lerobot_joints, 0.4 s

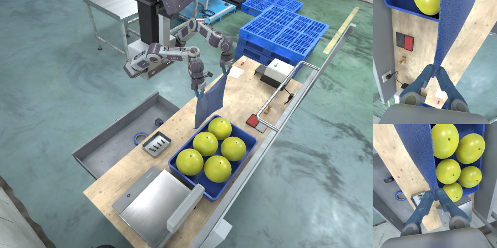R joints 141 -3 34 52 67 -63 -131, 502 -149 1249, 24 0 -97, 97 0 24, 4. L joints 146 -4 25 62 42 -66 -111, 503 136 1248, 24 0 -97, -97 1 -24, 3. Torso joints 550. Base. Camera 927 -896 2069, -34 52 -79, 78 62 7
{"right_j1.pos": 140.6, "right_j2.pos": -2.7, "right_j3.pos": 33.7, "right_j4.pos": 52.5, "right_j5.pos": 67.2, "right_j6.pos": -62.7, "right_j7.pos": -130.9, "right_grip.pos": 5, "left_j1.pos": 146.0, "left_j2.pos": -4.0, "left_j3.pos": 24.8, "left_j4.pos": 61.9, "left_j5.pos": 42.4, "left_j6.pos": -66.4, "left_j7.pos": -110.6, "left_grip.pos": 4, "t1.pos": 549.9, "forward.pos": 0.0, "left.pos": 0.0, "turn_left.pos": 0.0}

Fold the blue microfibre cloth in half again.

{"right_j1.pos": 140.6, "right_j2.pos": -2.6, "right_j3.pos": 33.7, "right_j4.pos": 52.5, "right_j5.pos": 67.2, "right_j6.pos": -62.6, "right_j7.pos": -130.9, "right_grip.pos": 9, "left_j1.pos": 146.0, "left_j2.pos": -4.0, "left_j3.pos": 24.8, "left_j4.pos": 61.9, "left_j5.pos": 42.4, "left_j6.pos": -66.5, "left_j7.pos": -110.7, "left_grip.pos": 0, "t1.pos": 549.9, "forward.pos": 0.0, "left.pos": -0.1, "turn_left.pos": 0.0}
